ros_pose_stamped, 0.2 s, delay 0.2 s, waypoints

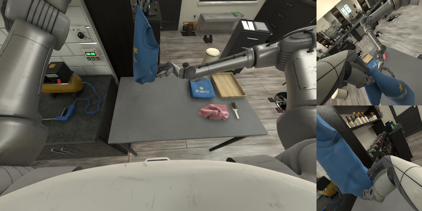R 656 -25 232, -8 94 -34, 100 8 0, 36, tips 14 25 134, 25 77 135, 6 77 135, -12 78 131. L 701 47 522, 0 0 -100, 26 97 0, 0, tips 17 -44 135, 24 -56 136, 8 -55 136, -11 -52 132. Base. Camera 128 -4 681, 54 -3 -84, -5 -100 0
right_pose: {position: {x: 0.6563, y: -0.0250, z: 0.2324}, orientation: {x: -0.556, y: -0.603, z: -0.387, w: 0.422}}
right_gripper: {position: 0.0361}
right_thumb: {thumb_x: 0.0143, thumb_y: 0.0246, thumb_z: 0.1340}
right_index: {index_x: 0.0248, index_y: 0.0771, index_z: 0.1354}
right_middle: {middle_x: 0.0064, middle_y: 0.0768, middle_z: 0.1353}
right_ring: {ring_x: -0.0116, ring_y: 0.0777, ring_z: 0.1315}
left_pose: {position: {x: 0.7008, y: 0.0466, z: 0.5220}, orientation: {x: -0.132, y: -0.991, z: -0.001, w: 0.000}}
left_gripper: {position: 0.0000}
left_thumb: {thumb_x: 0.0173, thumb_y: -0.0435, thumb_z: 0.1350}
left_index: {index_x: 0.0242, index_y: -0.0561, index_z: 0.1363}
left_middle: {middle_x: 0.0077, middle_y: -0.0549, middle_z: 0.1362}
left_ring: {ring_x: -0.0111, ring_y: -0.0518, ring_z: 0.1316}
base: {forward: 0.0000, left: 0.0000, turn_left: 0.000}

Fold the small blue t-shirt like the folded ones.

right_pose: {position: {x: 0.6620, y: -0.0624, z: 0.2352}, orientation: {x: -0.554, y: -0.603, z: -0.387, w: 0.424}}
right_gripper: {position: 0.0368}
right_thumb: {thumb_x: 0.0142, thumb_y: 0.0233, thumb_z: 0.1340}
right_index: {index_x: 0.0247, index_y: 0.0776, index_z: 0.1358}
right_middle: {middle_x: 0.0066, middle_y: 0.0772, middle_z: 0.1352}
right_ring: {ring_x: -0.0115, ring_y: 0.0773, ring_z: 0.1309}
left_pose: {position: {x: 0.7007, y: 0.0464, z: 0.5224}, orientation: {x: -0.129, y: -0.992, z: -0.002, w: 0.000}}
left_thumb: {thumb_x: 0.0203, thumb_y: -0.0694, thumb_z: 0.1249}
left_index: {index_x: 0.0218, index_y: -0.0397, index_z: 0.1298}
left_middle: {middle_x: 0.0056, middle_y: -0.0467, middle_z: 0.1325}
left_ring: {ring_x: -0.0111, ring_y: -0.0525, ring_z: 0.1315}
base: {forward: -0.0005, left: 0.0009, turn_left: 0.000}
